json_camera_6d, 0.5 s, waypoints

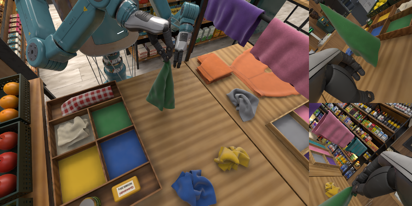R 37 -145 420, 40 68 62, 78 11 -62, 0, tips 14 42 125, 20 50 126, 4 49 126. L 110 -203 696, -7 67 74, 17 -72 67, 38, tips 15 -20 125, 21 -73 125, 4 -73 126. Base. Camera 1379, 4 -53 -85
{"right": {"position": [0.037, -0.145, 0.420], "rotation": [0.486, -0.728, 0.484, 0.777, 0.106, -0.620], "gripper": 0.000, "thumb": [0.014, 0.042, 0.125], "index": [0.020, 0.050, 0.126], "middle": [0.004, 0.049, 0.126]}, "left": {"position": [0.110, -0.203, 0.696], "rotation": [-0.984, -0.169, 0.062, 0.166, -0.723, 0.671], "gripper": 0.038, "thumb": [0.015, -0.020, 0.125], "index": [0.021, -0.073, 0.125], "middle": [0.004, -0.073, 0.126]}, "base": [0.000, 0.000, 0.000]}

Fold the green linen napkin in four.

{"right": {"position": [0.088, -0.118, 0.413], "rotation": [0.357, -0.781, 0.513, 0.828, 0.011, -0.560], "gripper": 0.000, "thumb": [0.017, 0.061, 0.117], "index": [0.020, 0.038, 0.120], "middle": [0.005, 0.041, 0.122]}, "left": {"position": [0.110, -0.203, 0.696], "rotation": [-0.984, -0.169, 0.062, 0.166, -0.723, 0.671], "gripper": 0.038, "thumb": [0.015, -0.020, 0.125], "index": [0.021, -0.074, 0.125], "middle": [0.004, -0.073, 0.125]}, "base": [0.000, 0.000, 0.000]}
